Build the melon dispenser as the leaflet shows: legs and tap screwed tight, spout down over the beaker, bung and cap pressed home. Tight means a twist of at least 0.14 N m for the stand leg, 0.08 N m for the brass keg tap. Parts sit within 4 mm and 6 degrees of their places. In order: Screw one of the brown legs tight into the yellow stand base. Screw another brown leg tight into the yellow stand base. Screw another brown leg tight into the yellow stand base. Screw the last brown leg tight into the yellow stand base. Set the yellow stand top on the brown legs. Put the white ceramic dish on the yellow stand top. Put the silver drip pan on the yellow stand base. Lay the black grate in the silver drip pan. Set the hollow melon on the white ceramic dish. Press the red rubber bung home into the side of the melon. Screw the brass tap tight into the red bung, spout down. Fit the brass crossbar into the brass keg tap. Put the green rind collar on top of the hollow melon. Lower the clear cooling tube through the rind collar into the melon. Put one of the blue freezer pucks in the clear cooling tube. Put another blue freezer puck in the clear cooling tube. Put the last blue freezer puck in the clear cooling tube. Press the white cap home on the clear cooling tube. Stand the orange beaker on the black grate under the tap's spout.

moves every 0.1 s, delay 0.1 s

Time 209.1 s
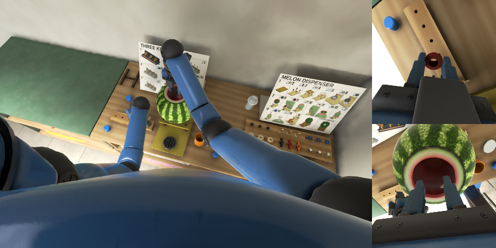C566 R490665365500600501589500454036e527626296 L426714356452585521579531553033e450650267

L492487484498522530500
L496488483497523530500
L501489483497524530500
L508489483496525529500
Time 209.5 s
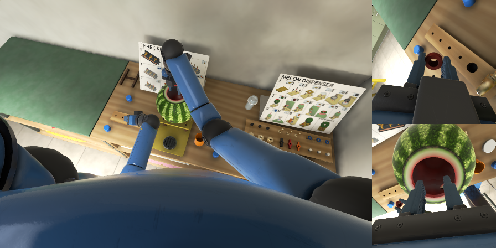C566 R490665365500600501589500454036e527626297 L423709349430558541570568524033e450651252

L514490482495526527500
L520493482495527526500
L525495483495528525500
L528496483495529524500
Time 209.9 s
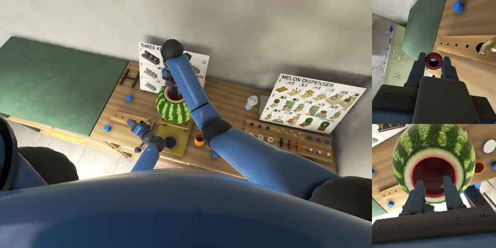C566 R490665365500600501589500454036e527626297 L432704341435530570535593492033e442649235

L530497482495529524500
L533498482495528525500
L534499483496528525500
L534499484497528526500
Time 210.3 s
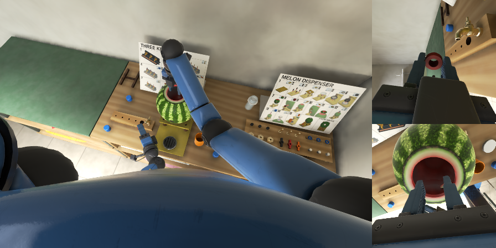C566 R490665365500600501589500454036e527626297 L447703333462516591490597479033e432646227

L535499484498527527500
L537499486500525528500
L538498487503524528500
L540498489505524528500
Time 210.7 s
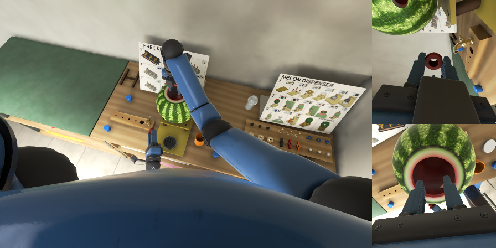C566 R490665365500600501589500454036e528626297 L463702327496507600444583492033e425644226

L541499492506522528500
L538499497507518524500
L532499502507514519500
L522500508505509513500
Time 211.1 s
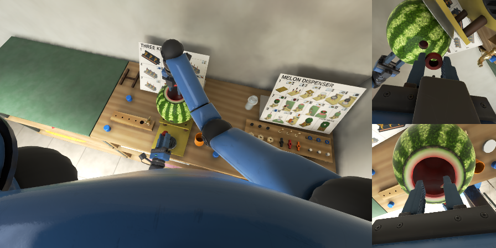C566 R490665365500600501589500454036e528626297 L479702325523500597419556519033e426645229

L514500512503504508500
L506499508
L502499503
hold
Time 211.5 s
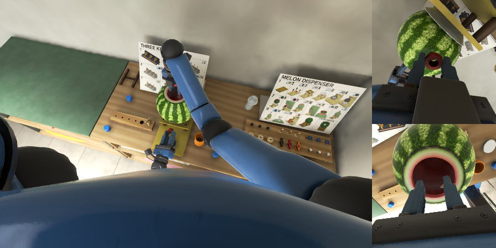C566 R490665365500600501589501454036e527626297 L483702328526499597416550523033e429646229

hold
L498496505
L497491510
L498490511
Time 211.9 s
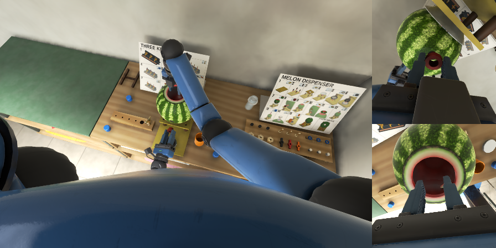C566 R491665365500600501589500454036e528626297 L482700331526499597416550523033e431646228

L499492511500501500500
L501495512
L502498511
L501499506
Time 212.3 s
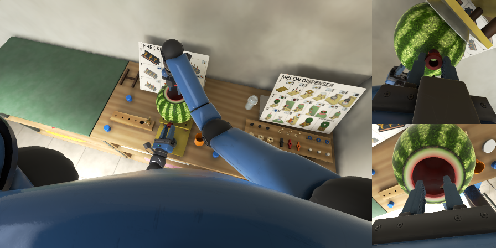C566 R490665365500600501589500454036e527626297 L482697335527499596417550524033e434646227

hold
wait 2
L500500500
hold
L501500501500499500500
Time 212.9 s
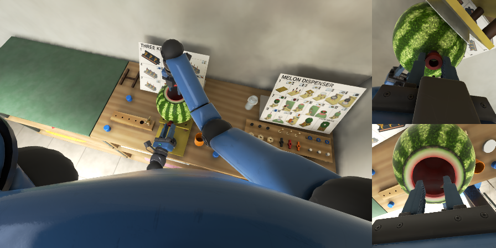C566 R490665365500600501589500454036e527626297 L482697336527499596417550524033e435646227

L502500502
L502500504
L502500505
L502499505
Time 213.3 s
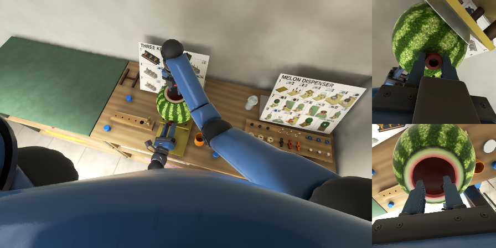C566 R490665365500600501589500454036e528626297 L483697338526499597416550523033e435647229

L501499506
L501500506
L501500505
hold
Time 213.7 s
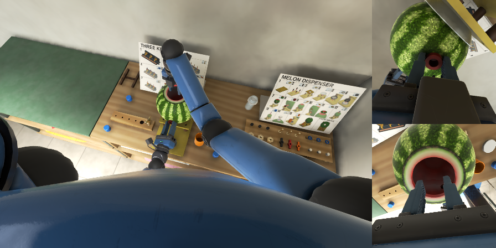C566 R490665365500600501589501454036e527626297 L484697340526499597416550523033e437647230

hold
hold
L500500500
L500500498
hold
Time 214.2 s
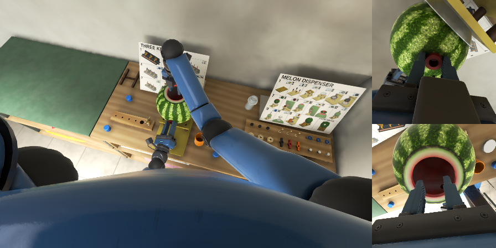C566 R490665365500600501589500454036e527626296 L484697340526499597416550523033e436647230

hold
hold
L500500499500500500514
L500500499500500500511
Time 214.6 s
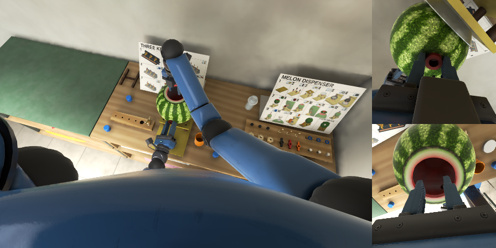C566 R490665365500600501589500454036e528626297 L484697340526499597416550523033e436647230

hold
hold
L500499499
hold
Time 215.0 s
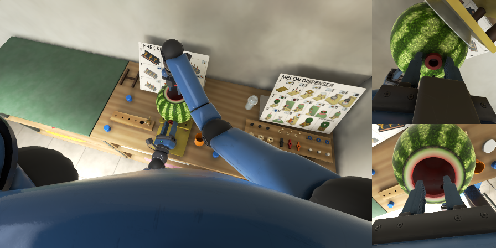C566 R490665365500600501589500454036e527626297 L484698339526499597416550523044e436647230

hold
hold
L498500492
L495500483
L493500479
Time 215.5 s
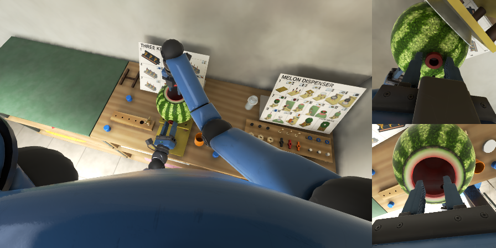C566 R490665365500600501589500454036e527626296 L483697337526499597416550523044e434646228

L492499480500498499500
L487495488498494494500
L479492498496490488500
L469490505493484480500
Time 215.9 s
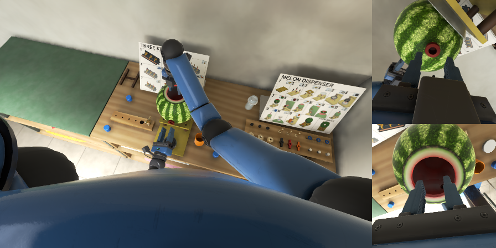C566 R491665365500600501589500454036e528626297 L478696330520500598419556517044e428644225

L461489509491478472504
L459491510490475468500
L460494510490473467500
L463496510490471468500
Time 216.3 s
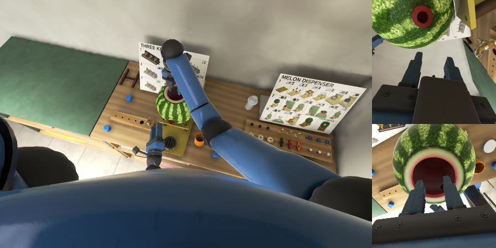C566 R490665365500600501589500454036e527626297 L461692334489512599450585484048e428643221

L466497511491470469497
L467498515491468471500
L468499518489467473500
L472500519487468472500
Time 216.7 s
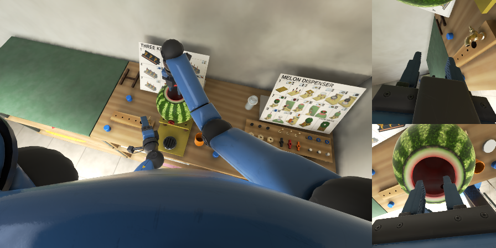C566 R491665365500600501589500454036e528626297 L446691340457538582506592460048e437646226

L479501518487469471500
L490504517486473468500
L501509515485477466500
L509515513482479466500
